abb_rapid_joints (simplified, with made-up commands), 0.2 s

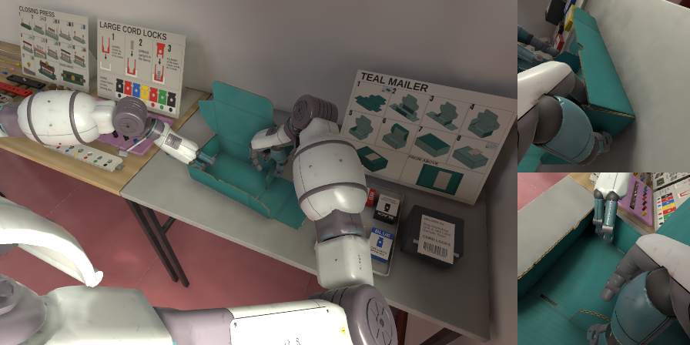R joints 51 35 -34 93 76 -83 -56, 671 -157 876, 1 -1 -100, 5 100 -1, 22, tips 21 29 153, 22 87 155, 8 56 101. L joints 63 49 -71 109 61 -41 -45, 639 84 833, 46 1 -89, 2 100 2, 9, tips 21 -58 150, 30 -81 155, 6 -95 152. Torso joints 523. Base. Camera 109 -414 1548, 59 30 -74, 43 -90 -3
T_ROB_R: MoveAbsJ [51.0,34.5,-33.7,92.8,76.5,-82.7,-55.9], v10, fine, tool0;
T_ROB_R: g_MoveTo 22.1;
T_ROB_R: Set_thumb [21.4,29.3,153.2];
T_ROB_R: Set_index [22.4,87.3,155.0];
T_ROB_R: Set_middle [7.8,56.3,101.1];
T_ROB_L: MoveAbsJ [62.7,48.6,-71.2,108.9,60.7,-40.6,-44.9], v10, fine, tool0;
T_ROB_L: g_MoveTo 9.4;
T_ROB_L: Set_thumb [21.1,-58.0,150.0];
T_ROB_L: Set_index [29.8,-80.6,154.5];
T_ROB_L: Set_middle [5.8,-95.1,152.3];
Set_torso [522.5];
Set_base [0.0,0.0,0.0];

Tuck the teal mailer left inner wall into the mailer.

T_ROB_R: MoveAbsJ [51.8,35.2,-32.6,97.0,75.8,-83.9,-47.5], v300, fine, tool0;
T_ROB_R: g_MoveTo 21.1;
T_ROB_R: Set_thumb [21.5,28.7,153.5];
T_ROB_R: Set_index [22.9,87.1,154.9];
T_ROB_R: Set_middle [8.8,53.3,97.1];
T_ROB_L: MoveAbsJ [62.7,48.5,-71.4,108.8,60.7,-40.5,-45.4], v10, fine, tool0;
T_ROB_L: g_MoveTo 0.0;
T_ROB_L: Set_thumb [25.4,-84.6,137.0];
T_ROB_L: Set_index [28.7,-51.5,143.5];
T_ROB_L: Set_middle [5.8,-94.9,152.3];
